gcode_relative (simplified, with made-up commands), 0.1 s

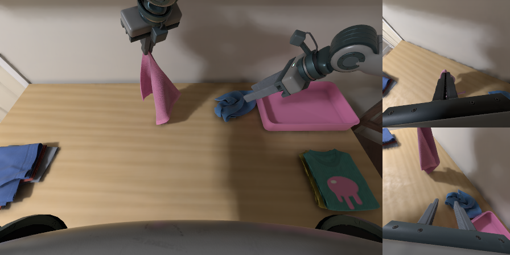R 533 -208 983, 33 48 -81, 81 -58 -2, 50. L 610 136 1093, 48 34 -81, 57 -82 -1, 3. Base. Head 0 57. Camera 125 -2 1398, 54 0 -84, 0 -100 0

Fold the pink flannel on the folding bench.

T2 G91 G1 X0.0 Y0.0 Z0.0 A0.0 B0.0 C0.0 S1.4
